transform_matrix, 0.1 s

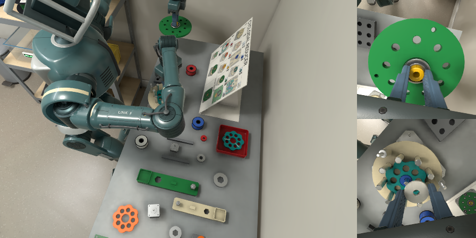R 363 -8 150, 1 1 -100, 73 68 1, 39. L 416 332 205, 0 -1 -100, 33 94 -1, 23. Base. Camera 330 -622 883, 7 50 -86, 100 -8 3
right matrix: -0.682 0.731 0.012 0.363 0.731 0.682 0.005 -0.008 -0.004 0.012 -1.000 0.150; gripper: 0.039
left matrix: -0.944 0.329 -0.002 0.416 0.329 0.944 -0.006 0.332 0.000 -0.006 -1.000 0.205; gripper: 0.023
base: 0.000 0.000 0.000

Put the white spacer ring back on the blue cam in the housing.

right matrix: -0.681 0.732 0.002 0.347 0.732 0.681 0.003 -0.021 0.001 0.003 -1.000 0.129; gripper: 0.034
left matrix: -0.944 0.329 -0.002 0.416 0.329 0.944 -0.005 0.332 0.001 -0.005 -1.000 0.206; gripper: 0.014
